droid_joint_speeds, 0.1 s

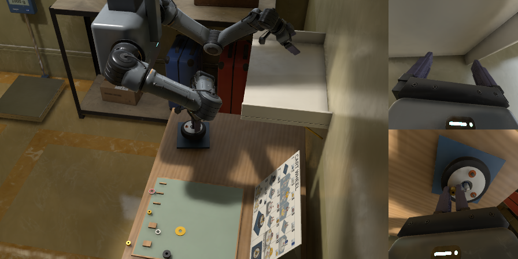R joints 66 2 -112 101 -73 -27 152, 256 29 85, 0 0 -100, -60 80 0, 16. L joints 46 12 -18 97 -28 -108 41, 662 243 462, 59 38 -71, -22 92 31, 94. Torso joints 617. Base. Camera 529 -1406 1459, -14 71 -69, 98 18 -2

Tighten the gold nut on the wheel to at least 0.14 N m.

[-0.01, 0.00, 0.01, 0.00, -0.01, -0.02, 0.06, 1.00, 0.00, 0.00, 0.00, 0.00, 0.00, 0.00, 0.00, 0.00, 0.000, 0.000, 0.000, 0.00]
